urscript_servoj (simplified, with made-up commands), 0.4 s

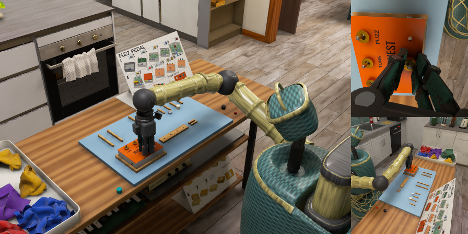R joints 110 4 101 94 -69 -101 -163, 564 247 83, 0 0 -100, -97 23 0, 20. Torso joints 280. Base. Camera -418 999 1080, 60 -56 -57, -68 -73 0
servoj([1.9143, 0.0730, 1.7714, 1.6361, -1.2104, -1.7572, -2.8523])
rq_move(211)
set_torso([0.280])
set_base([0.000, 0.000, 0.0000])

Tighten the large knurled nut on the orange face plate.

servoj([1.9739, 0.0820, 1.7044, 1.6329, -1.1555, -1.6995, -2.3301])
rq_move(229)
set_base([0.000, 0.000, -0.0004])
